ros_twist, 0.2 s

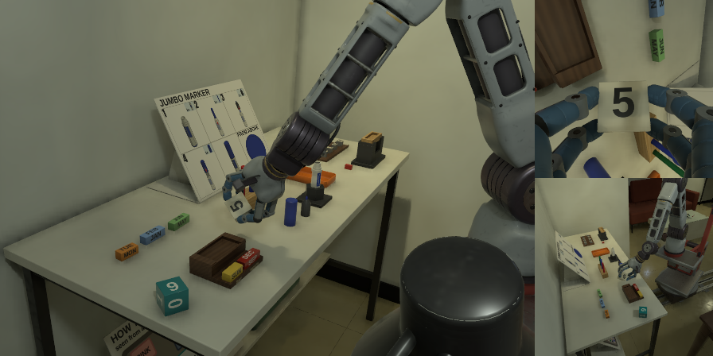R 853 -87 105, 46 -45 -77, 58 -50 64, 40, tips 18 -28 146, 18 28 146, -18 28 146, -18 -27 146. Base. Camera 780 825 536, 2 -93 -37, -100 -4 5

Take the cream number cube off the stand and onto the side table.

twist: {linear: {x: -0.011, y: -0.028, z: -0.007}, angular: {x: -0.43, y: 0.29, z: 0.48}}
gripper: {position: 0.024}
thumb: {thumb_x: 0.000, thumb_y: 0.000, thumb_z: 0.000}
index: {index_x: 0.000, index_y: 0.000, index_z: 0.000}
middle: {middle_x: 0.000, middle_y: 0.000, middle_z: 0.000}
ring: {ring_x: 0.000, ring_y: 0.000, ring_z: 0.000}
cmd_vel: {linear: {x: 0.000, y: 0.000}, angular: {z: 0.00}}
